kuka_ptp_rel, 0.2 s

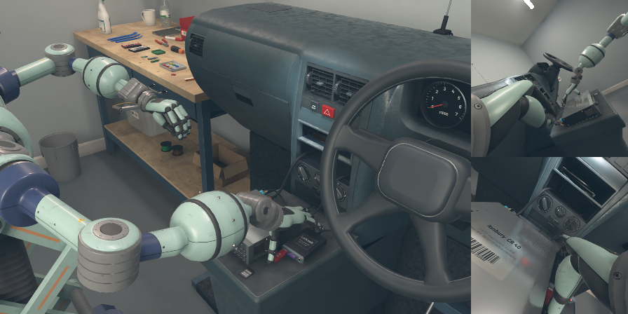R joints 65 79 -76 90 75 -34 14, 582 -511 15, 15 1 -99, 99 6 15, 96, tips 1 -26 115, 29 139 100, 1 120 121, -21 128 113. L joints 97 30 -102 106 -117 6 -150, 521 -116 175, 19 -59 -79, -24 75 -61, 0, tips 14 -45 123, 22 -52 126, 4 -50 125, -12 -51 122. Torso joints 305. Camera 0 -1102 713, 51 71 -49, 80 -60 -2

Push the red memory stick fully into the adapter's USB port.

R: PTP_REL {A1 -0.19, A2 0.08, A3 0.03, A4 0.95, A5 -3.01, A6 -0.09, A7 3.80}
L: PTP_REL {A1 -0.05, A2 0.03, A3 0.07, A4 0.05, A5 -0.05, A6 0.06, A7 0.01}
